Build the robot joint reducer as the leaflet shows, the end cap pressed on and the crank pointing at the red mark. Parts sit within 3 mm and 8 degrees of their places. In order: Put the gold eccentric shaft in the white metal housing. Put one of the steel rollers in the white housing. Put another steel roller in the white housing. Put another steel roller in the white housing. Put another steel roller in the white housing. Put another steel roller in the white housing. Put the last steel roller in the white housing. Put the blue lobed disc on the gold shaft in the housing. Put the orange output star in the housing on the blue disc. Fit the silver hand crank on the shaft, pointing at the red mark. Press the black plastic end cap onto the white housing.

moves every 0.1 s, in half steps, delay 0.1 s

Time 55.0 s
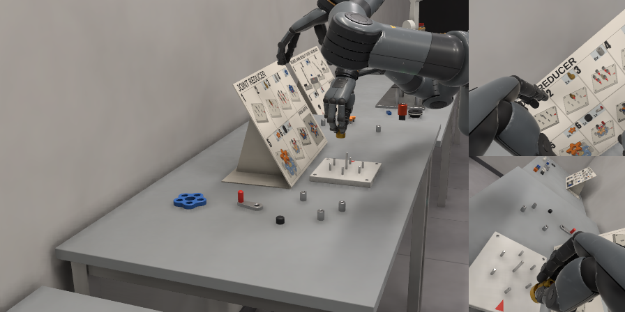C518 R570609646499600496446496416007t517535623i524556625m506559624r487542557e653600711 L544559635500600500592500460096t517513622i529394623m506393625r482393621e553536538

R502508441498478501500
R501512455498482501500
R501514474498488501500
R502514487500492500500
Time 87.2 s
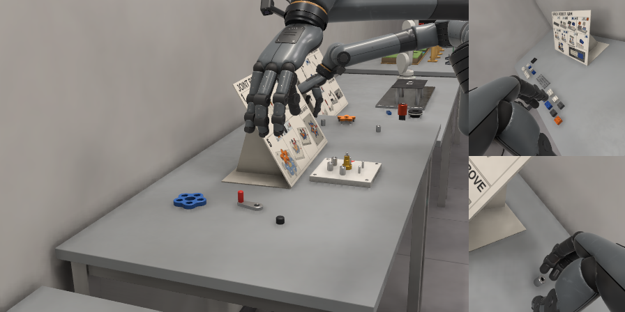C518 R556623744500600498400500500033t516522623i526571625m506572625r487540567e667556728 L515554472500600499553501585096t517513622i529394623m506393625r482393621e620518491

R481510507
R490504503
hold
hold
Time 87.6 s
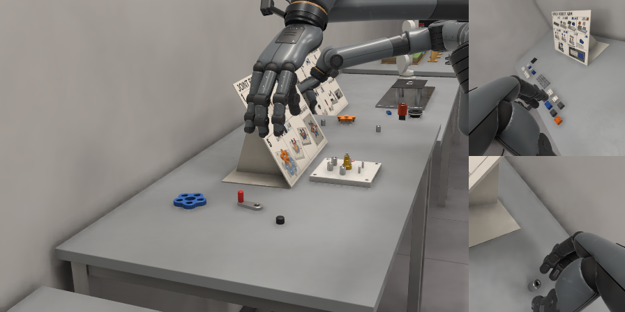C518 R552625746500600499400500500033t516522623i526571625m506572625r487540567e662559728 L515554471500600500553501585096t517513622i529394623m506393625r482393621e620518491

hold
R495510499
R489522497t500503500i500497500m500497500
R489528497t500505500i500495500m500495500
R490530499m500495500
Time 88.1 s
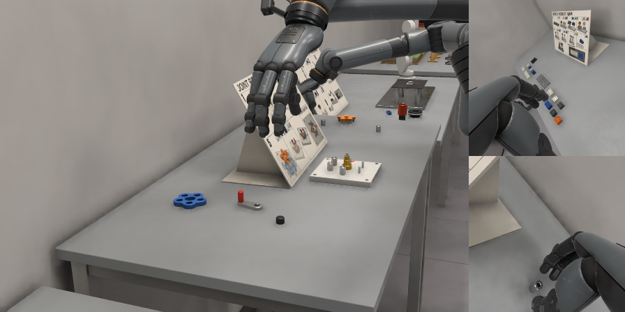C518 R551627746500600499400500500032t516522623i526571625m506571625r487540567e661561728 L515554471500600500553501585096t517513622i529394623m506393625r482393621e619518491

R495526499t500504500i500495500m500495500
R499520498t500503500i500495500m500495500
R502512499t500503500i500495500m500495500
Rt500503500i499495500m500495500
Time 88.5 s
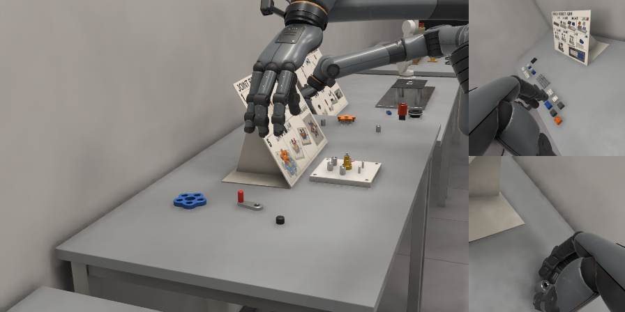C518 R550633745500600499400500500021t516528623i525565625m506565625r487540567e659563727 L515554472500600500553501585096t517513622i529394623m506393625r482393621e619518491

Rt500503500i499495500m500495500
Rt500504500i499495500m500495500
Rt500504500i499494500m500494500
Rt500499501i499494500m500494500
